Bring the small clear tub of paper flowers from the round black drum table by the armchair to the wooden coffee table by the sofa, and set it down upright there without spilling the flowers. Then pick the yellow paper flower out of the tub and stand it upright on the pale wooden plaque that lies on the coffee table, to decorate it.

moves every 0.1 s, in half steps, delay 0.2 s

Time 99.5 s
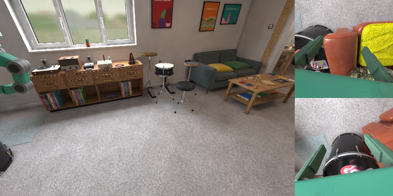C530 R146665468501600502531502405104e239606484 L158638403500600499531499405104e244600372

hold
B500499503
B499495510
B497490520
B495484530
B494479540
B494474549
B493470557
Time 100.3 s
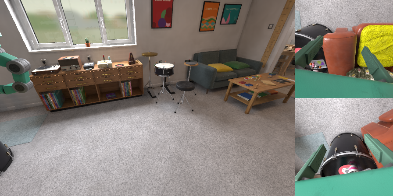C530 R144665467501600502537502407104e233606490 L159638403500600499537499407104e247600379

B493466564
B492463570
B492460575
B491458580
B491457583
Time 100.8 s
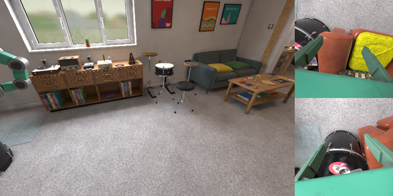C530 R134665462500600502557502418104e215606506 L163638404500600500557499418104e255600401

B491456583
B491456583
B491456583
B491457582
B491460577
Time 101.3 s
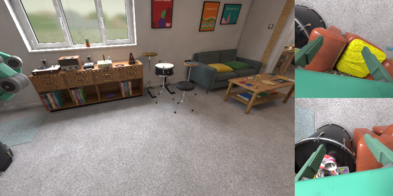C530 R122665453499600502579502438104e187606518 L168638405500600500579500438104e256600431

B492463571
B493466565
B493469559
B493473551
B494478543
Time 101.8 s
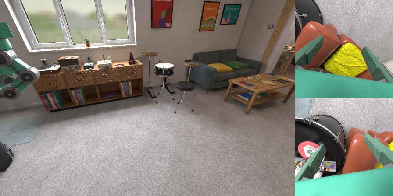C530 R115665442499600502592502461104e162606522 L172638408500600500592500461104e251600455

B496483534
B497488524
B498493513
hold
hold
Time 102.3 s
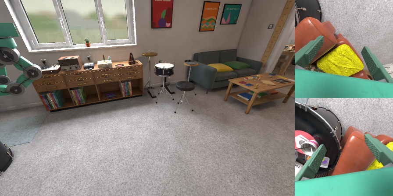C530 R113665436498600502596502473104e151606522 L173638410500600500596499473104e247600465

hold
hold
hold
hold
hold
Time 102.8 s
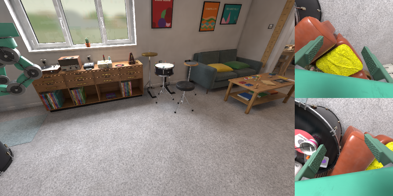C530 R113665436499600502596502474104e151606522 L174638410501600500596499473104e247600465

R496500501
R490498504500498500500
R480496506500496500500
R470496507500494500500
R460494511500492500500
R452494514500490500500
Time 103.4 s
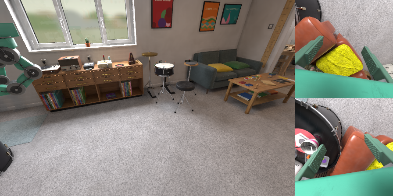C530 R110665437499600502597502476104e151606521 L174638410501600500596499473104e247600465

R445492516500488500500
R436492516500486500500
R429490517501484501500
R421488520501482501500
R417488521501482501500
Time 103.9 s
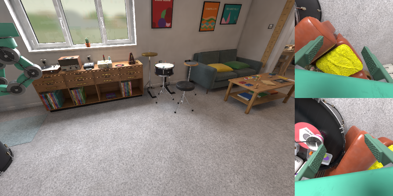C530 R096663440499600502599501487104e152607515 L174638410501600500596499473104e247600465

R412486523499482501500
R407484523499480501500
R402482524500480500500
R398482525501478501500
R398484528501478501500
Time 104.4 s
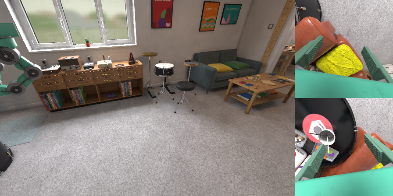C530 R074660446499600501600501503104e145609505 L174638410501600500596499473104e247600465

R400484530500478503500
R401484531500480503500
R400482530500480503500
R400484527500478500500
R400486527500478500500
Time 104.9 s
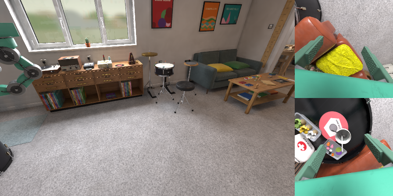C530 R046655453498600501597502523104e131608497 L174638410501600500596499473104e247600465

R402490527501480501500
R407490525500480503500
R411488521500480503500
R414486521500482503500e431484487
R418486520501484501500
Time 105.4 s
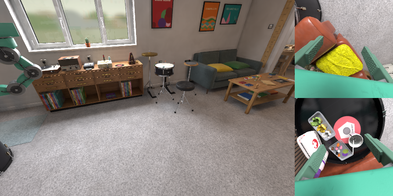C530 R023652459498600500592502540104e113604491 L174638410501600500596499473104e247600465

R424488520500484500500
R428486518500484500500
R438490517500488503500
R445492513500488503500
R456496510500490503500
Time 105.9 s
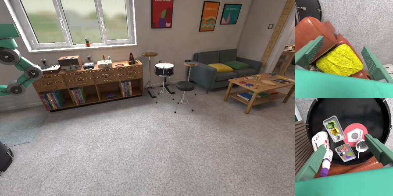C530 R006649463498600500586501551104e097598489 L173638410500600500596499473104e247601465

R465496507500492500500
R475496506
R483498503500498500500
hold
hold
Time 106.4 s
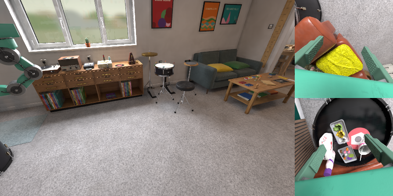C530 R000648465498600500583501556104e090594489 L174638410501600500596499473104e247601465

hold
R500504500 L500504500
R500512500e503516500 L500514500e500514500
R500528500e501532501 L500528500e500530500
R500544500e501546501 L500544500e500544500
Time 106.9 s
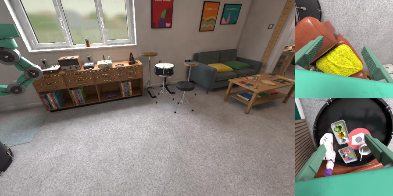C530 R000650465498600500583502556104e090594489 L174640410501600500596499473104e247602465

R500556500e501550501 L500556500e501550501
R500558500e503552500 L500560500e501554501
R500556500e503552500 L500556500e501552501
R500552500e501550501 L500550500e500550500
R500550500e500550500 L500550500e500550500
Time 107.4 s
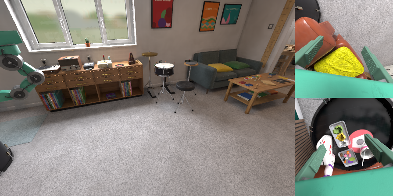C530 R000662465498600500583502556104e090606489 L174652410501600500596499473104e247613465

R500548500e501550501 L500548500e500550500
R500548500e501550501 L500546500e500550500
R500548500e500548500 L500548500e500548500
R500542500e500546500 L500544500e500546500
R500532500e500542500 L500532500e499540499
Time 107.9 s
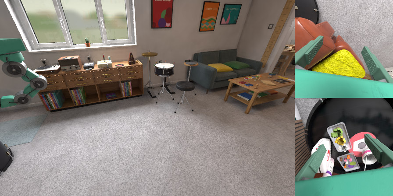C530 R000674465498600500583502556104e090618489 L174664410501600500596499473104e247626465

L500514500
hold
hold
hold
hold
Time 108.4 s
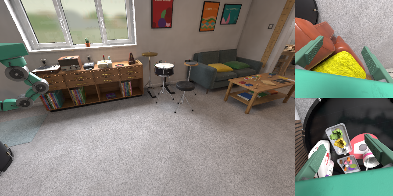C530 R000678465498600500583502556104e090624489 L174668410501600500596499473104e247631465

R500502500
R497502500499498499500
R494500497494498497500
R490500496490498493500
R486502494484496490500
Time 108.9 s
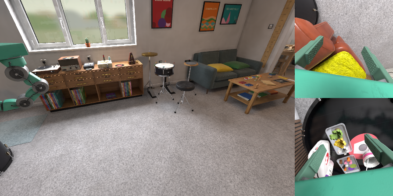C530 R000678465499600499583502556104e089623489 L174668410501600500596499473104e247631465

R480502492480494486500
R476500490476494484500
R476498490476494484500
R479498490476494484500
R483498492480496486500
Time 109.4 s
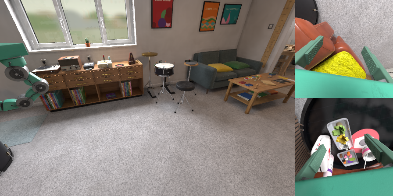C530 R000679462512597481580501560104e078614491 L174668410500600500596499473104e247631465

R486498494484496490500
R490498496492498494500
hold
hold
hold
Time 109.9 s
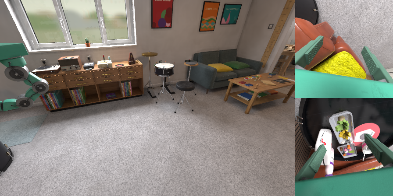C530 R000678461520594473579501562104e069603492 L174668410501600500596499473104e247631465

R500502500 L500504500
R497512500e500514500 L500514500e500514500
R500530500e500530500 L500530500e500530500
R500548500e499540501 L500546500e500542500
R503554500e497544500 L500554500e501548501
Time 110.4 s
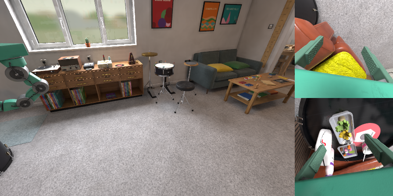C530 R000681461519594473579502561104e069606492 L174671410501600500596499473104e247633465

R500550500e499546501 L500550500e501548501
R500548500e500548500 L500546500e500548500
R500546500e499548501 L500546500e500546500
R500546500e499546501 L500548500e500546500
R500546500e500546500 L500546500e500546500
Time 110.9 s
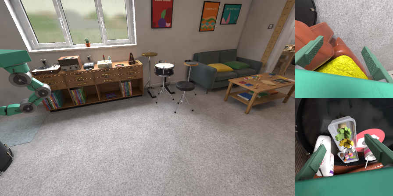C530 R000694461519594473579501561104e069617492 L174684410501600500596499473104e247645465

R500546500e500546500 L500544500e500546500
R500538500e501546501 L500536500e499542499
R500524500e501538501 L500524500e499532499
hold
hold
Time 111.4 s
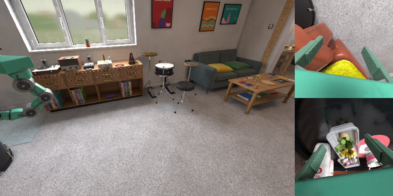C530 R000704461520594473579501561104e069628492 L174693410501600500596499473104e247655465

hold
hold
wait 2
R501504499
R500508497
R501512496
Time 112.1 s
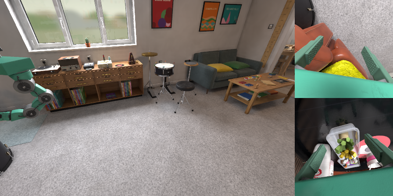C530 R000703461519594473579501561104e070628492 L174693410501600500596499473104e247656465

R503514497
R503514497
R504514499
R503512497
R503512497
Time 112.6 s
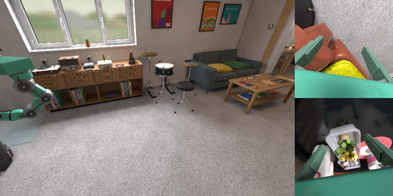C530 R000706460520594473579501561104e070629491 L174693410501600500596499473104e247656465

R501512496
R501512496
R503512494
R504512496
R504512496
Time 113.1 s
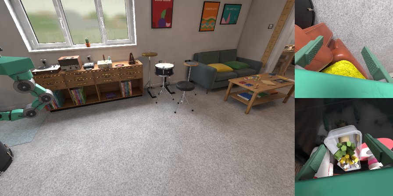C530 R000709459519594473579501562104e070630491 L174693410501600500596499473104e247656465

R503514497499500499500
R501512496
R500512497
R503512497
R506514497
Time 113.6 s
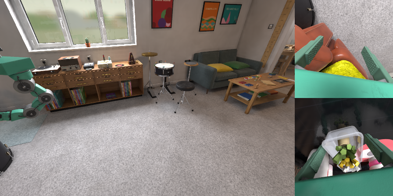C530 R000712458520594472579501561104e069629491 L174693410501600500596499473104e247656465

R504512496
hold
hold
hold
hold
